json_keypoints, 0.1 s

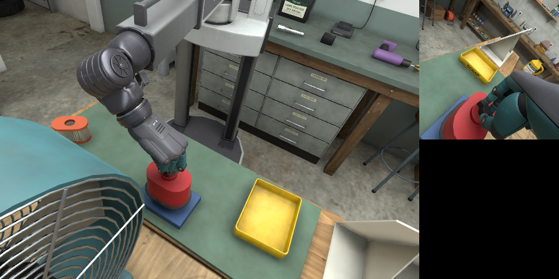R 782 111 160, 0 0 -100, 7 100 0, 9, tips 14 36 121, 23 61 123, 5 57 122, -7 29 64, -17 31 56. Camera 1111 240 610, -70 -10 -71, -28 95 13
{"arm": {"points": [781.7, 110.8, 279.7, 781.0, 96.9, 159.7, 783.1, 125.5, 159.7], "thumb": [14.1, 35.5, 121.4], "index": [23.3, 60.9, 122.6], "middle": [5.1, 57.4, 122.4], "ring": [-7.5, 29.0, 64.1], "little": [-16.8, 30.8, 56.5]}}

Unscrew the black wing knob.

{"arm": {"points": [781.9, 111.0, 281.4, 780.9, 100.9, 161.4, 782.3, 120.9, 161.4], "thumb": [14.1, 36.5, 121.4], "index": [23.3, 61.9, 122.5], "middle": [5.1, 58.4, 122.3], "ring": [-7.5, 30.0, 64.1], "little": [-16.7, 31.0, 57.5]}}
